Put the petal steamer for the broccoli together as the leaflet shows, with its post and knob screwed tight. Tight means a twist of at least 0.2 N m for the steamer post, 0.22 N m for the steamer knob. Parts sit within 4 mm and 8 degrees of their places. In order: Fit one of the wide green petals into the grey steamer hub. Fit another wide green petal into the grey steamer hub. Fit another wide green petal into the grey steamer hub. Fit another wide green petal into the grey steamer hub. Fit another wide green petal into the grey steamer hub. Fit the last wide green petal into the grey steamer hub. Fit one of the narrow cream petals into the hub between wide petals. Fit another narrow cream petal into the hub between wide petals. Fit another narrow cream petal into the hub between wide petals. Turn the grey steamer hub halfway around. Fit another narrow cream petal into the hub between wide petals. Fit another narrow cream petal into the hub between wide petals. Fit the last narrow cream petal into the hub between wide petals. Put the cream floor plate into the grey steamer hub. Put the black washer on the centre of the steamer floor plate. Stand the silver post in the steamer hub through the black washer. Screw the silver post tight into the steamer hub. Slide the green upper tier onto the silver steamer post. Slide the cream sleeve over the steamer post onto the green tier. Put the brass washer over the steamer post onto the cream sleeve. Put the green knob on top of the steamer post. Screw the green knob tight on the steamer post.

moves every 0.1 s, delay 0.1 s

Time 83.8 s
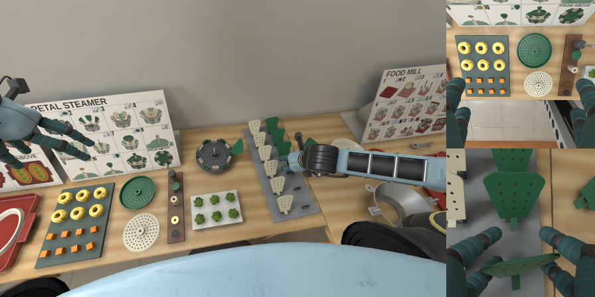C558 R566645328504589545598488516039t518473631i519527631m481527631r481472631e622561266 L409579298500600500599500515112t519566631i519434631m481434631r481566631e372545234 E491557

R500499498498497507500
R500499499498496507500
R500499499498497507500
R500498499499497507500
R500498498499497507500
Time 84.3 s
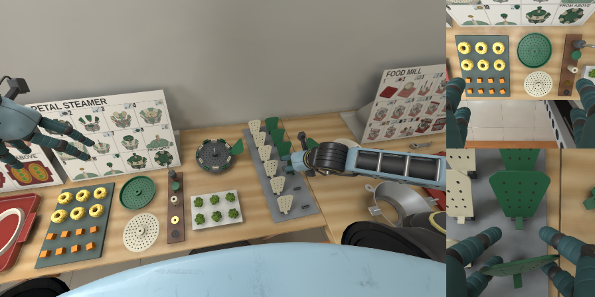C558 R565645327492590543598499521039t518473631i519527631m481527631r481472631e623557263 L409579298500600500599500515112t519566631i519434631m481434631r481566631e372545234 E491557

R500499498499497507500
R499500498498497507500
R499499499499497506500
R499499499499498505500
hold
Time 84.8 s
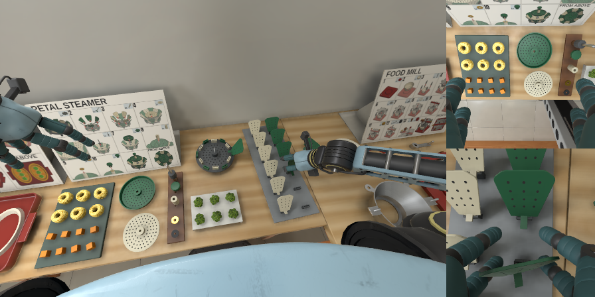C558 R565644327482589541596508525039t518473631i519527631m481527631r481472631e624555261 L409579298500600500599500515112t519566631i519434631m481434631r481566631e372545234 E491557

R500499499500499502500
hold
hold
hold
R501500499499501499500
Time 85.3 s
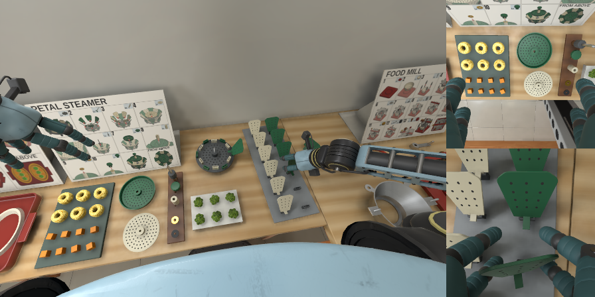C558 R564644327479589541596510526039t518473631i519527631m481527631r481472631e624554261 L409579298500600500599500515112t519566631i519434631m481434631r481566631e372545234 E491557

R501500500499502497500
R500500500499503495500
R500500501499504494500
R500500501498505493500
R501500501498505492500
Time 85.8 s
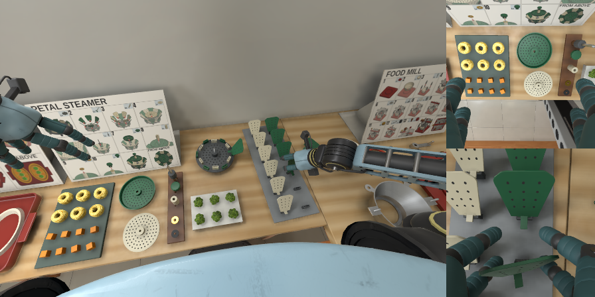C558 R565644327484590540597507523039t518473631i519527631m481527631r481472631e624556262 L409579298500600500599500515112t519566631i519434631m481434631r481566631e372545234 E491557

R500500501498505492500
R500499501499505492500
R500499502499505492500
R501499501499505492500
R501500501498505492500
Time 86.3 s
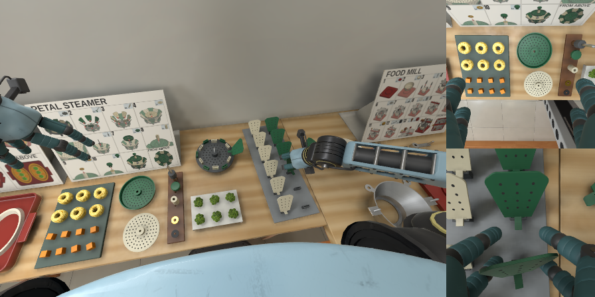C558 R565645328497592538599496516039t518473631i519527631m481527631r481472631e622559266 L409579298500600500599500515112t519566631i519434631m481434631r481566631e372545234 E491557

R501500501498505492500
R500500501498505492500
R501499501498505492500
R501499500499505493500
R501499500499504495500
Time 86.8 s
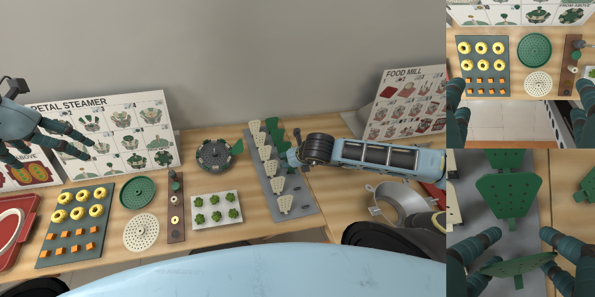C558 R566645329510593535599486510039t518473631i519527631m481527631r481472631e620563270 L409579298500600500599500515112t519566631i519434631m481434631r481566631e372545234 E491557

hold
hold
R500500499500500499500
hold
hold
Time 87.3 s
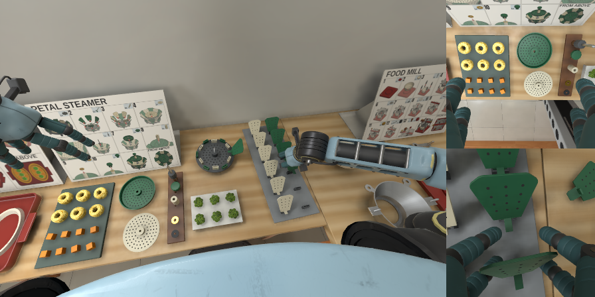C558 R566645329515593534598482506039t518473631i519527631m481527631r481472631e618565272 L409579298500600500599500515112t519566631i519434631m481434631r481566631e372545234 E491557

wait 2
R500500499
R500500499500500499500
R499501500
hold
R499501500
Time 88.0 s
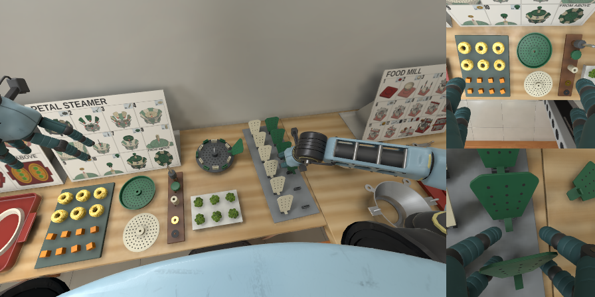C558 R566645329516593534598480506039t518473631i519527631m481527631r481472631e618566273 L409579298500600500599500515112t519566631i519434631m481434631r481566631e372545234 E491557

R500501499
R500502499
R500502499
R500503499
R500503499
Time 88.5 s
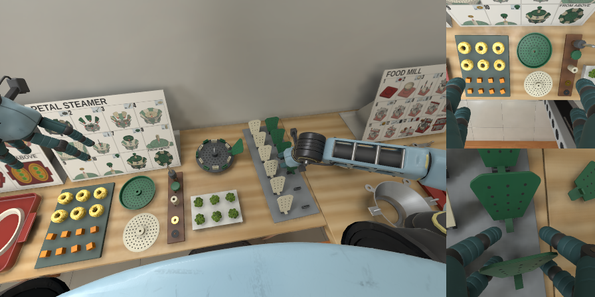C558 R566646329517593534598480506039t518473631i519527631m481527631r481472631e618566273 L409579298500600500599500515112t519566631i519434631m481434631r481566631e372545234 E491557

R500503499
R500503499
R500503499
hold
hold
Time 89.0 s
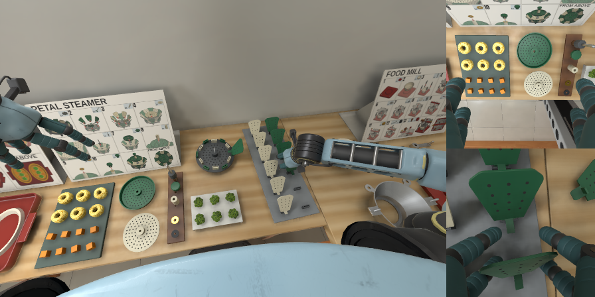C558 R566647329517593534598480507039t518473631i519527631m481527631r481472631e617567273 L409579298500600500599500515112t519566631i519434631m481434631r481566631e372545234 E491557

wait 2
R500502500
R500503500
R500505500
R500504500t500495500i500505500m500505500r500496500
R500503500
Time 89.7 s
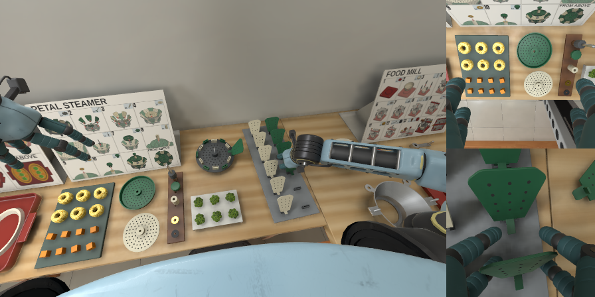C558 R566648329517593534598480507039t518473631i519527631m481527631r481472631e617567274 L409579298500600500599500515112t519566631i519434631m481434631r481566631e372545234 E491557

hold
hold
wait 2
R500499499501500500500
R500499499501499501500
R500498499502498503500
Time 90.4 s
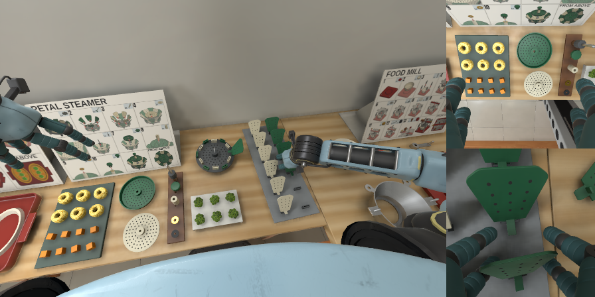C558 R566649329517593534598480506048t518468631i519532631m481532631r481468631e617568274 L409579298500600500599500515112t519566631i519434631m481434631r481566631e372545234 E491557

R500498499503497506500
R500498498504496508500
R500498497504495509500
R501498497504494509500
R501498497504494509500
